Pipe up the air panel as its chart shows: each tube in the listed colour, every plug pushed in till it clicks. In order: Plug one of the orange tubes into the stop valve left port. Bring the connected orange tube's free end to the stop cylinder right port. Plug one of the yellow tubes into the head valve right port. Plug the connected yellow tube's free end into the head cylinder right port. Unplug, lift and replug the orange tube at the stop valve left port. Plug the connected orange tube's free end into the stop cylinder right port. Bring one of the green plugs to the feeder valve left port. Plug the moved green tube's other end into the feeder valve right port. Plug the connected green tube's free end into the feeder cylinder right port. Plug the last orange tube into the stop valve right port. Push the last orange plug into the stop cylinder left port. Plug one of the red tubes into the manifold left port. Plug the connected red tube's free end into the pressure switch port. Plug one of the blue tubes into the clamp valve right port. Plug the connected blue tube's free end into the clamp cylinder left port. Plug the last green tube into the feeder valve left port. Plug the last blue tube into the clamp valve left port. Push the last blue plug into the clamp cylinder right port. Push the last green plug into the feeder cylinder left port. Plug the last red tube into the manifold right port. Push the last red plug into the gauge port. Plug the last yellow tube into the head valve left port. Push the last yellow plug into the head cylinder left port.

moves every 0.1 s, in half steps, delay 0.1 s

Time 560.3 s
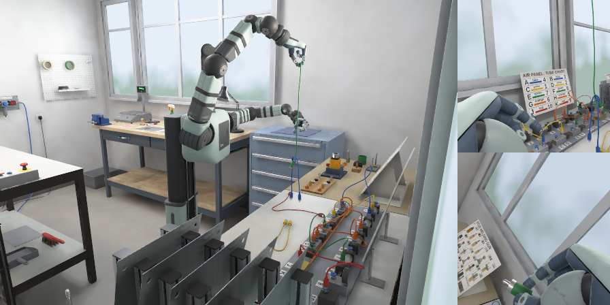C515 R571496585524593526597476496001t513530604i513550605m506538552r492536547e485499560 L591582672456556430437537569016t513481604i513440606m505464562r492466555e529567739

hold
hold
hold
hold
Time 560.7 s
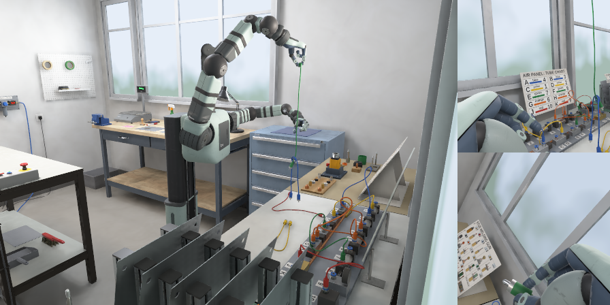C515 R571496585524593526597476496001t513530604i513550605m506538552r492536547e485499560 L591582672456556430437537569016t513481604i513440606m505464562r492466555e529567739

hold
hold
hold
hold
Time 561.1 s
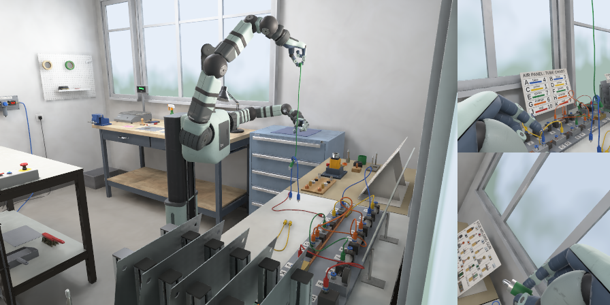C515 R571496585524593526597476496001t513530604i513550605m506538552r492536547e485499560 L591582672456556430437537569016t513481604i513440606m505464562r492466555e529567739

hold
hold
hold
hold
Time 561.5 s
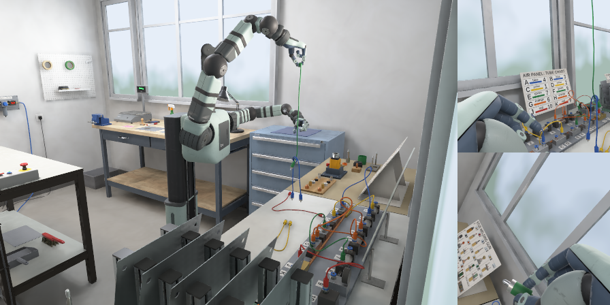C515 R571496585524593526597476496001t513530604i513550605m506538552r492536547e485499560 L591582672456556430437537569016t513481604i513440606m505464562r492466555e529567739

hold
hold
R492500497
R480502490
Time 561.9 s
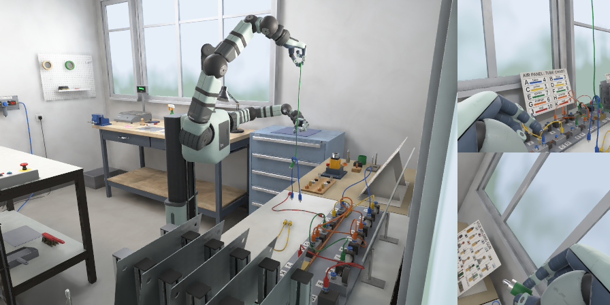C515 R571497585524593526597476496001t513530604i513550605m506538552r492536547e485499560 L591582672456556430437537569016t513481604i513440606m505464562r492466555e529567739

R465506480
R443512466
R426518456
R414528452e430518417
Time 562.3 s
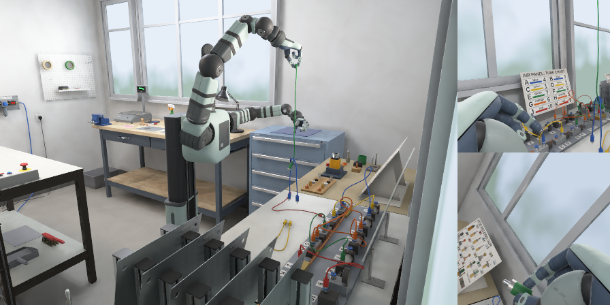C515 R565498582524593526597476496001t513530604i513550605m506538552r492536547e479499551 L592582672456556430437537569016t513481604i513440606m505464562r492466555e529567739

R411540452497500500500e429528418
R416556458490500503500
R425572466482500504500
R437584474476500505500
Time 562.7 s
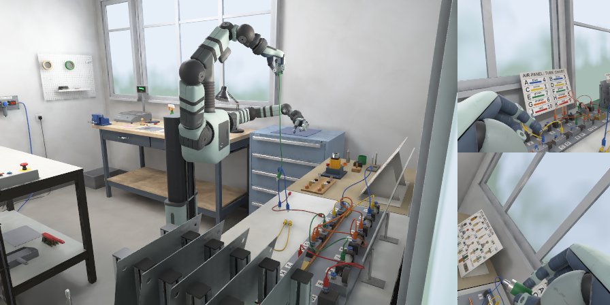C515 R545509570524595522597476497001t513530604i513550605m506538552r492536547e462507530 L591582672456556430437537569016t513481604i513440606m505464562r492466555e529567738

R443590479474500505500
R445594480474500505500
R446594479475500503500
R457594477476500505500
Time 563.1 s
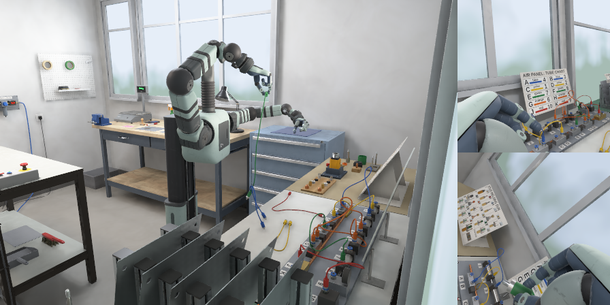C515 R534527566522598505598478501001t513530604i513550605m506538552r492536547e456513523 L591582672456556430437537569016t513481604i513440606m505464562r492466555e529567738

R471596475476500505500e498528473
R497594475476500505500t505527487
R525590471476500505500
R549582472476500505500t504524489i504477489
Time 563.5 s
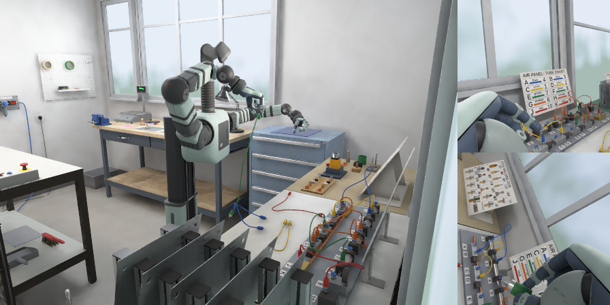C515 R528548560519597488598481505001t514530604i513550605m506538552r492536547e454519517 L591582672456556430437537569016t513481604i513440606m505464562r492466555e529567738

R566578473476500505500t502516494i502485494r500500499
R575574471476500505500t501518493i502484493
R576574470475500503500t501521491i504481491e576486523
R576574470473500502500t501524489i504478490e581488529
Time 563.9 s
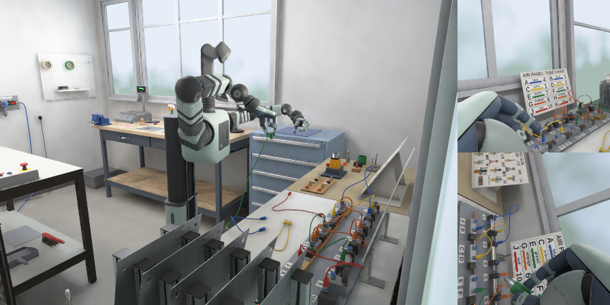C515 R544568553515594468599487508001t515530604i513550605m506538552r492536546e471517519 L592582672456556430437537569016t513481604i513440606m505464562r492466555e529567738

R575572471475500503500t502526488i505476488e583490536
R575572471475500503500t501527487i505475487e585496540
R576572470473500502500r500500501
R577574468474500501500
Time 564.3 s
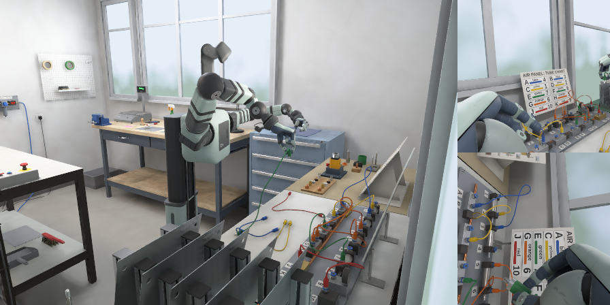C515 R558582547512587453599492510001t515530604i513550605m506538552r492536546e485515525 L591582672456556430437537569016t513481604i513440606m505464562r492466555e529567738

R577576468476500502500
R573578470476500502500 L497498498
R569580472475500503500
R564586476478500503500
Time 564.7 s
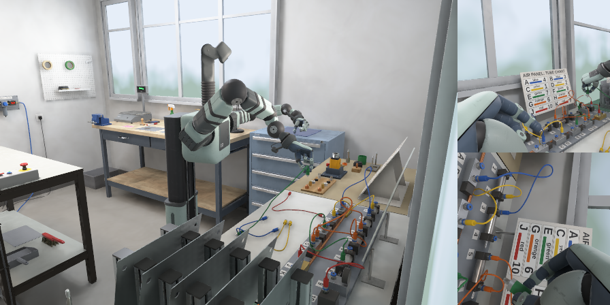C515 R577601539509576435599497511001t515530604i513550605m506538552r492536547e509525535 L592582672456556430437537569016t513481604i513440606m505464562r492466555e529567738

R558590477482500501500e572574527
R549594479
R542596482
R532588484
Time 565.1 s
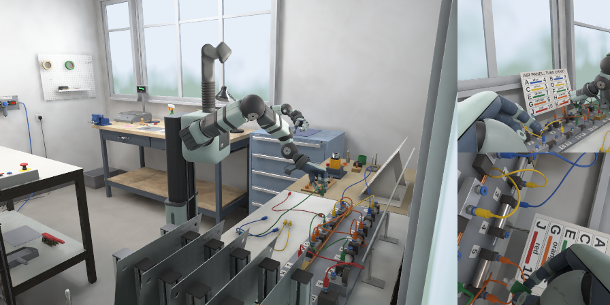C515 R588618535508569428599501511001t515530604i513550605m506538552r492536547e520537539 L592582672456556430437537569016t513481604i513440606m505464562r492466555e529567739

R523574490
R515552494
R507534498t500524489i504477489
R501516498t500521491i504479491
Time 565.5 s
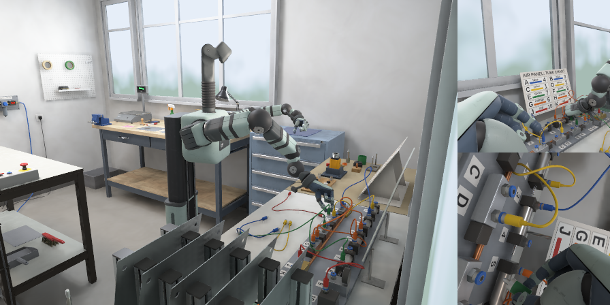C515 R594635533508569428599500511001t515530604i513550605m506538552r492536547e526549541 L592582672456556430437537569016t513481604i513440606m505464562r492466555e529567739

Rt499513495i502487495r500500499
Rt499511496i502488496
hold
Rt500512496
